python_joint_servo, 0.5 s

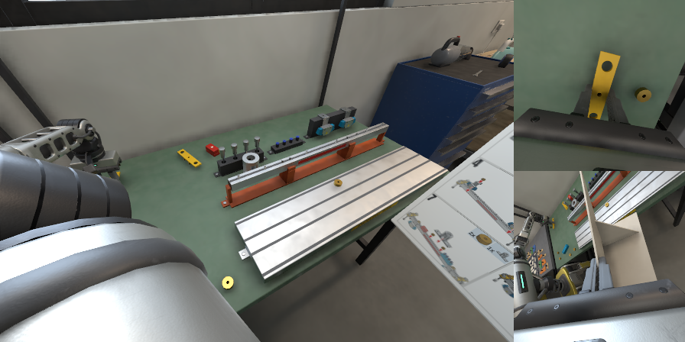R joints 116 47 -105 63 -33 93 -32, 508 -234 384, -8 70 -71, 77 -42 -49, 3. L joints 126 118 -129 59 -103 77 9, 103 726 18, -4 1 -100, -87 49 4, 27. Torso joints 449. Base. Head 43 43. Camera 101 56 508, 54 50 -68, 68 -73 0
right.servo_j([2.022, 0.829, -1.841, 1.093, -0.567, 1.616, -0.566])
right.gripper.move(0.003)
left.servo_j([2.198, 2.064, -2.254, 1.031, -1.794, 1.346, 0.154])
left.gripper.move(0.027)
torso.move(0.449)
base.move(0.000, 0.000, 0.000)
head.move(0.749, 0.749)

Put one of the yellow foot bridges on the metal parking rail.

right.servo_j([2.021, 0.828, -1.841, 1.090, -0.564, 1.620, -0.565])
right.gripper.move(0.000)
left.servo_j([2.109, 2.090, -2.086, 1.166, -1.828, 1.454, 0.225])
left.gripper.move(0.017)
